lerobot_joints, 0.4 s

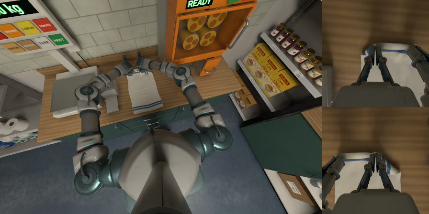R joints 87 4 -108 50 -109 52 -121, 726 -32 47, 53 1 -85, 0 -100 -1, 2. L joints 90 9 -115 56 -106 49 -119, 720 70 46, 53 0 -85, 0 -100 0, 2. Torso joints 409. Base. Head -16 69. Camera 54 -15 807, 34 -10 -93, -27 -96 0
{"right_j1.pos": 86.8, "right_j2.pos": 4.0, "right_j3.pos": -108.3, "right_j4.pos": 49.6, "right_j5.pos": -109.4, "right_j6.pos": 52.3, "right_j7.pos": -121.2, "right_grip.pos": 2, "left_j1.pos": 90.5, "left_j2.pos": 9.1, "left_j3.pos": -114.8, "left_j4.pos": 56.5, "left_j5.pos": -105.7, "left_j6.pos": 49.4, "left_j7.pos": -119.5, "left_grip.pos": 2, "t1.pos": 409.4, "forward.pos": 0.0, "left.pos": 0.0, "turn_left.pos": 0.0, "pan.pos": -15.7, "tilt.pos": 68.8}

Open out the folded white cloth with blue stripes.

{"right_j1.pos": 83.2, "right_j2.pos": -1.0, "right_j3.pos": -107.4, "right_j4.pos": 37.0, "right_j5.pos": -107.4, "right_j6.pos": 49.0, "right_j7.pos": -128.6, "right_grip.pos": 30, "left_j1.pos": 86.7, "left_j2.pos": 5.3, "left_j3.pos": -114.1, "left_j4.pos": 46.2, "left_j5.pos": -104.3, "left_j6.pos": 46.7, "left_j7.pos": -125.1, "left_grip.pos": 30, "t1.pos": 409.5, "forward.pos": 0.0, "left.pos": 0.0, "turn_left.pos": 0.0, "pan.pos": -15.7, "tilt.pos": 68.8}
